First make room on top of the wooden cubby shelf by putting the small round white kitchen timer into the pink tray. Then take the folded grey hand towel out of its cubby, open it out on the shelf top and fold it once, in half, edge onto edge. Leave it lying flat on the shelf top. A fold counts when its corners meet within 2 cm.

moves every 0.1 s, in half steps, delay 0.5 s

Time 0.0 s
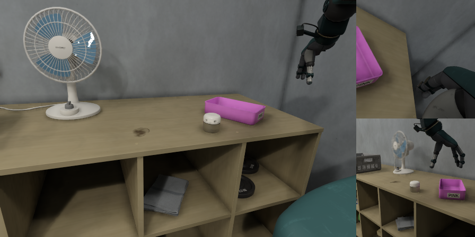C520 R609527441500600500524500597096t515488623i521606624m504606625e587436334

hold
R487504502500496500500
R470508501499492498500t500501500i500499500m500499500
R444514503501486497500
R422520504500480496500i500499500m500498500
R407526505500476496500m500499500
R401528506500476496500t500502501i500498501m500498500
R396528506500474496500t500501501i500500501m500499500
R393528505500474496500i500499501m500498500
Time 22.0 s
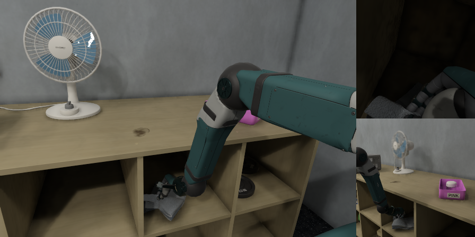C520 R489643428454588512498486599004t516541623i519559625m504561625e534521363

R539484416497492490500
R540482418497492490500t502525488
R540480418497492488500
R539476419496488487500
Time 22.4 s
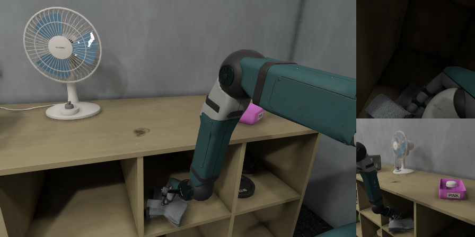C520 R495641416458590509494487599004t516540623i519559625m504561625e535514362

R533462426498484481500
R526446439498478477500
R516436459499474474500i501481492
R506432479500472473500
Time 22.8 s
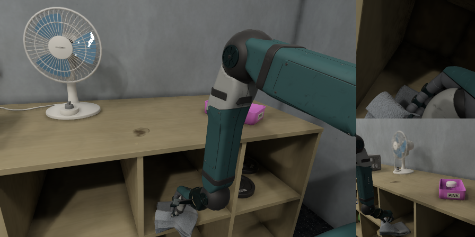C520 R504637399463593506488489599004t516540623i519559625m504560625e535505360

R497428493501470475500t502525488
R495426498501470475500m500490496
R495428498499470476500i499481492
R496428500499470476500
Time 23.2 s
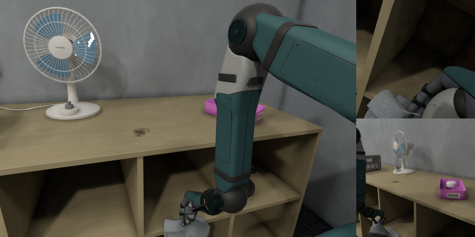C520 R512630384475597501476493597004t517541623i519559625m504560625e536493356

R496428500500470478500
R495430498500468478500t501526488i500481492m501491496
R495430498500468478500
R496430497500468478500i501480492
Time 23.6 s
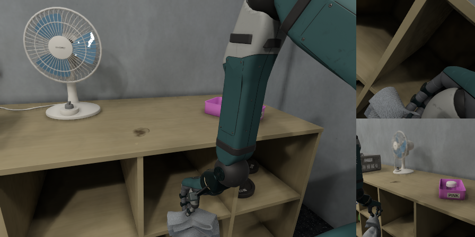C520 R513615381493600499456498590003t519540623i521558625m504559625e540476347

R496430497501468479500t501526487m501491496
R496428497499468480500
R496428500499468480500t499527487
R496426500499466480500m500491496
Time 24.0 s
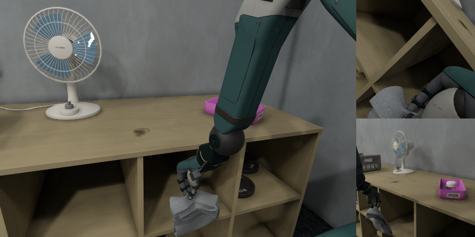C520 R513601381510600499438506578003t518540623i519558625m504557625e545463336

R496424500500466482500
R495420498501466484500
R494418501503466483500i499480491
R494416501503466483500t498528487
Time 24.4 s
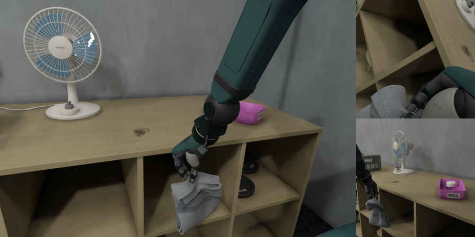C520 R513586381524597504423516562002t520540623i520558625m504556625e551454326

R495416503502466486500i501479491
R493414503502464486500
R492414502502464486500
R494414501502464486500t500528486m501492496
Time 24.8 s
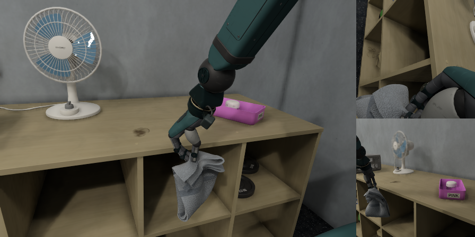C520 R513570381534593512413527542001t521540623i520557625m504555625e556449316

R496414502502466486500
R495416504502466486500
R492420511502464486500
R488430521502464486500
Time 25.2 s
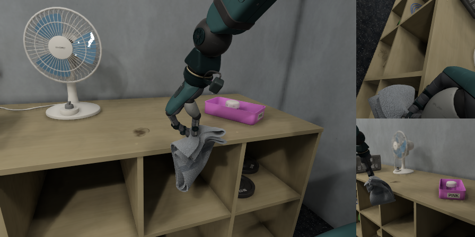C520 R511553381540589524409536520000t519541624i516558625m504554624e561445308

R482448545502466486500
R474470566502466486500
R466492585502466486500
R462506596503468488500
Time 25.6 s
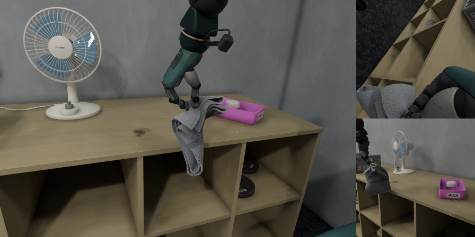C520 R510535382541584536411545498000t520541624i516558625m504554624e565444303

R460514601502470490500
R464516595502472490500
R472512576501478493500
R481508556502484495500
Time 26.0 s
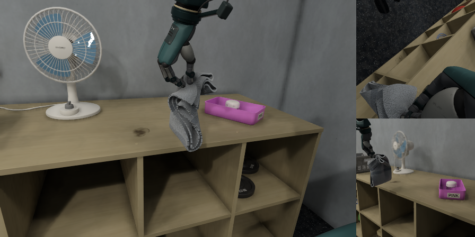C520 R506523390539579547419553476000t521541624i516558625m504554624e561445308

R491502531502490499500
hold
hold
R502500499
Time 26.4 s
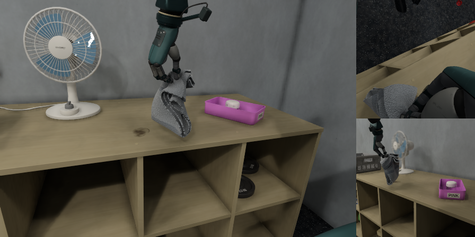C520 R498525410534576555431560460000t522542623i516558625m504553624e549454325

hold
hold
R500498500500500500500
hold
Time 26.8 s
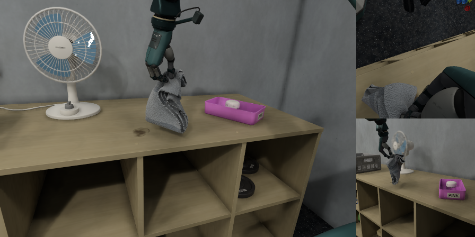C520 R495526418531575558435562455000t522542623i516558625m504553624e546460331

hold
R502500499
hold
hold
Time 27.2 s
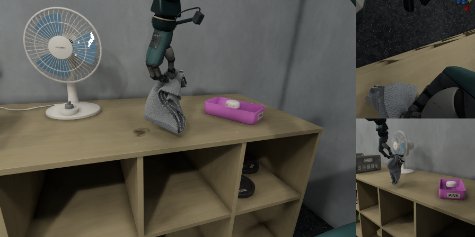C520 R495526418531575558435562455000t522542623i516558625m504553624e546459331

hold
hold
hold
hold
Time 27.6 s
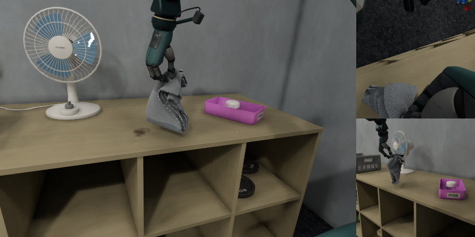C520 R495526418531575558435562455000t522542623i516558625m504553624e546459331

hold
hold
hold
hold
